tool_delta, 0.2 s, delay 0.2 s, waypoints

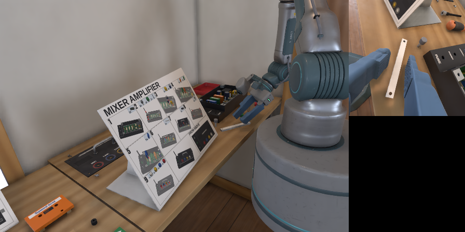R 232 435 877, -72 66 -20, -36 -12 92, 31. Base. Camera 1282, -3 43 90, 100 7 0

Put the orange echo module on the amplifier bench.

R529614455521460481526 B500500500
